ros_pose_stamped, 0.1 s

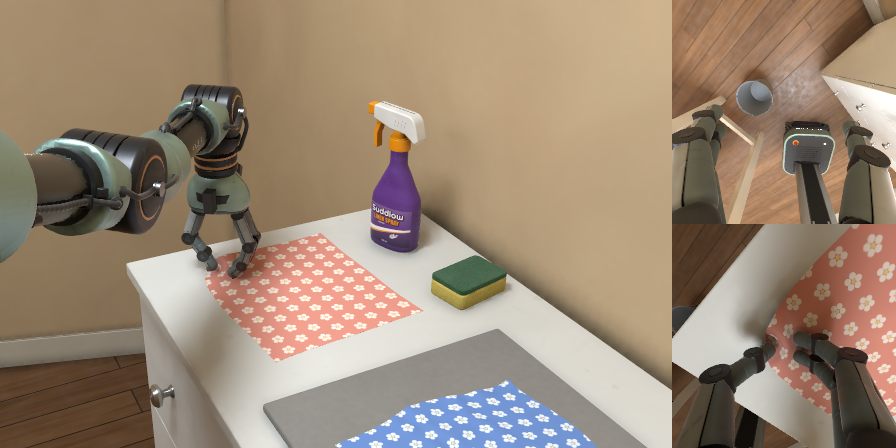R 681 -176 877, 0 -2 -100, 11 -99 2, 19, tips 0 -18 145, 12 18 147, -12 18 147. L 655 238 877, 0 0 -100, 0 -100 0, 126, tips 0 75 145, 12 -74 147, -12 -74 147. Camera -279 -621 1477, 86 24 -45, 28 -96 2
right_pose: {position: {x: 0.6814, y: -0.1764, z: 0.8766}, orientation: {x: 0.999, y: 0.053, z: -0.001, w: 0.011}}
right_gripper: {position: 0.0186}
right_thumb: {thumb_x: 0.0000, thumb_y: -0.0179, thumb_z: 0.1448}
right_index: {index_x: 0.0115, index_y: 0.0180, index_z: 0.1466}
right_middle: {middle_x: -0.0115, middle_y: 0.0176, middle_z: 0.1466}
left_pose: {position: {x: 0.6554, y: 0.2385, z: 0.8773}, orientation: {x: 1.000, y: 0.000, z: -0.001, w: 0.000}}
left_gripper: {position: 0.1261}
left_thumb: {thumb_x: 0.0000, thumb_y: 0.0751, thumb_z: 0.1454}
left_index: {index_x: 0.0115, index_y: -0.0741, index_z: 0.1465}
left_middle: {middle_x: -0.0115, middle_y: -0.0741, middle_z: 0.1465}

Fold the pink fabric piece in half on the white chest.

right_pose: {position: {x: 0.6807, y: -0.1805, z: 0.8712}, orientation: {x: 0.999, y: 0.053, z: -0.003, w: 0.012}}
right_gripper: {position: 0.0117}
right_thumb: {thumb_x: 0.0000, thumb_y: -0.0149, thumb_z: 0.1457}
right_index: {index_x: 0.0115, index_y: 0.0130, index_z: 0.1465}
right_middle: {middle_x: -0.0115, middle_y: 0.0135, middle_z: 0.1465}
left_pose: {position: {x: 0.6562, y: 0.2381, z: 0.8770}, orientation: {x: 1.000, y: 0.000, z: -0.001, w: 0.000}}
